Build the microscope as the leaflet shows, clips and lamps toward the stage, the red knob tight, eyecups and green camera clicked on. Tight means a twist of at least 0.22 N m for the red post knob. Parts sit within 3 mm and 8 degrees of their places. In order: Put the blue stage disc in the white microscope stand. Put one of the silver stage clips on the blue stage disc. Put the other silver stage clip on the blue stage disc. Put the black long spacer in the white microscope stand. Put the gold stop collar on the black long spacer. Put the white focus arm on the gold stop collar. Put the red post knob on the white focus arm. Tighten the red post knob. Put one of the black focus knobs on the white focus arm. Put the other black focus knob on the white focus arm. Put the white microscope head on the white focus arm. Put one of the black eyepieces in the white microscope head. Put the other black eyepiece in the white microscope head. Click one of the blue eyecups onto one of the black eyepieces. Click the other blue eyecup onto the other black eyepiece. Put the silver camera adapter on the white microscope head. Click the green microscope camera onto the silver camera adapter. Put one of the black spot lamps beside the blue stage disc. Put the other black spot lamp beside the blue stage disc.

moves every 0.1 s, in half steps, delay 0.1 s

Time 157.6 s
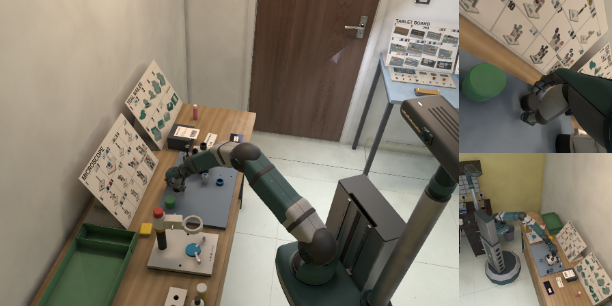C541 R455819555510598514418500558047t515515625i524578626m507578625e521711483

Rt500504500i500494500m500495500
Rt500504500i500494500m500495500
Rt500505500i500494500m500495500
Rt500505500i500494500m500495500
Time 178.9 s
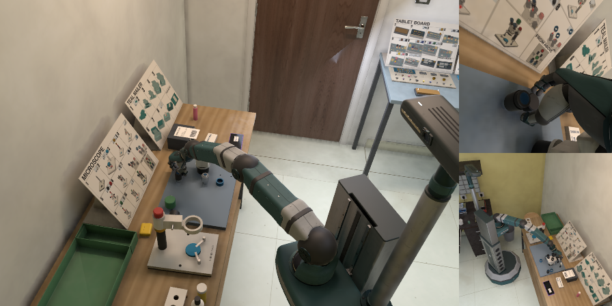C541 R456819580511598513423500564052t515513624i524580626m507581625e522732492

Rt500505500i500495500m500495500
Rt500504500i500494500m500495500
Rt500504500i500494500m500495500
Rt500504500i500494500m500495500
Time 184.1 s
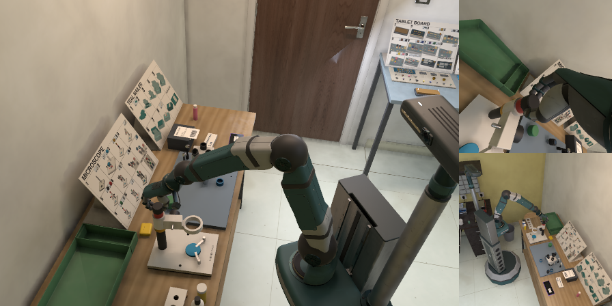C541 R447766478502599513403499524030t514523624i524568626m506568625e543666438

Rt502514497i499492498m500493498
Rt501505499i500497499m500498499
Rt500499500i500501500m500501500
Rt500497500i500503500m500503500
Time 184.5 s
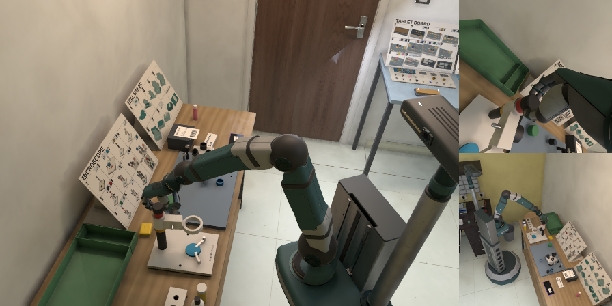C541 R447766478502599513403499524031t515522624i524568625m506569625e543666438

Rt500496500i499505500m500505500
Rt500489500i500514500m500512500
Rt500492500i500511500m500510500
Rt501496500i500506500m500506500
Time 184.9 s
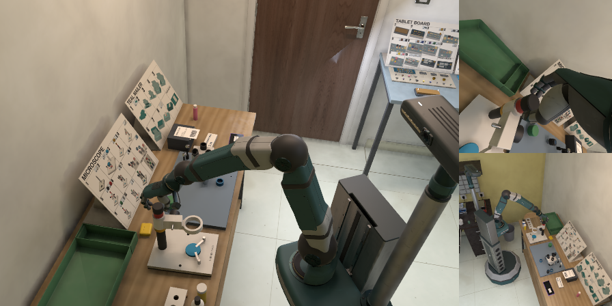C541 R447766478502599513403499524049t514514624i524578626m506578625e543666438

Rm500501500
hold
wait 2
R500498503496506501500
R503500506482530507500
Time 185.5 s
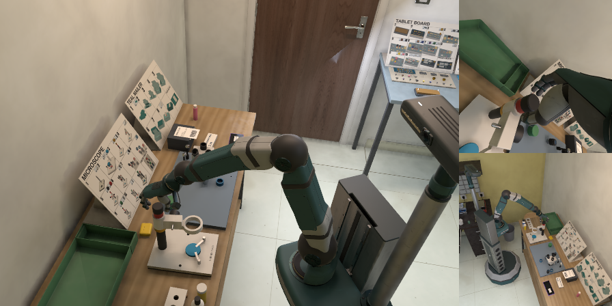C541 R447766478502599512403499525053t515513624i524581626m506581625e543666438

R506502509464554515500
R507502510456570526500
R507502507454574536500
R511504506455572546500
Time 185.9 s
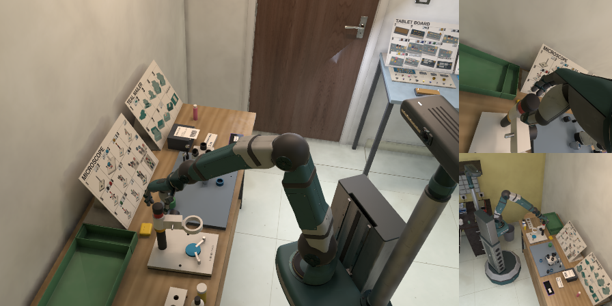C541 R447766479487598487423498563053t515513624i524581626m506581625e544666439

R513508504458568555500
R513510502462560564500
R514512500465550573500
R511514500471538573500
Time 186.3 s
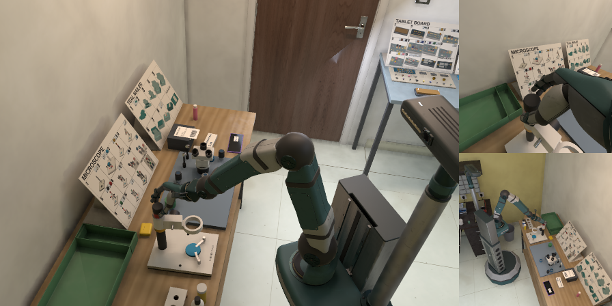C541 R448767479438575477463498593053t515513624i524581626m506581625e547665438

R508514500479526568500
R506512500486514552500
R503508500491508537500
R501504499495504521500
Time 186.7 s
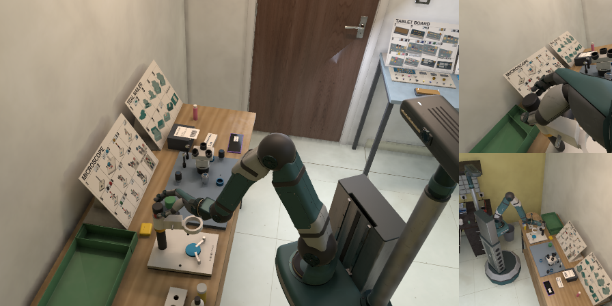C541 R449768479409537481480500598053t515513624i524581626m506581625e536670444

hold
R500502500500500500500
hold
Rt500505500i500495500m500495500
hold
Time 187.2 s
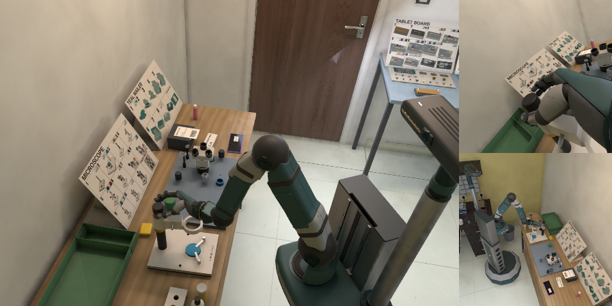C541 R449768479407531482481500598053t515513624i524581626m506581625e533672446

Rt500505500i500495500m500495500
Rt500504500i500494500m500495500
Rt500504500i500494500m500495500
Rt500504500i500494500m500495500
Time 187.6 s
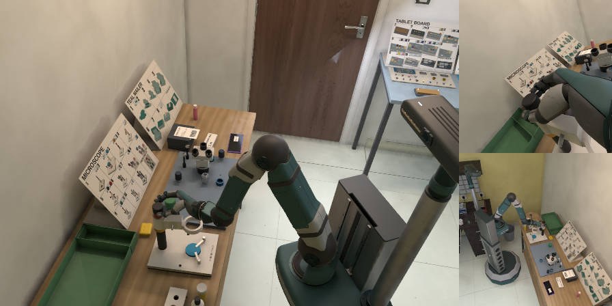C541 R449768479407532482481500598040t516519624i524573626m506574625e533672446

Rt500504500i500494500m500495500
Rt499500500i500498500m500495500
Rt500505499i500497499m500498499
Rt501516497i499493498m500495498
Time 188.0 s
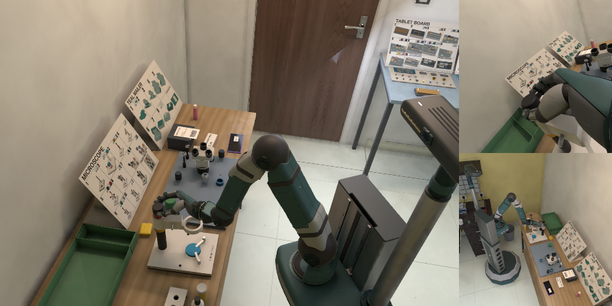C541 R449768479407532482481500598035t515520625i524569626m506569626e533672446

Rt502526493i499488497m500491496
Rt502527492i498487496m500489496
Rt502527492i498486496m500488496
Ri498485496
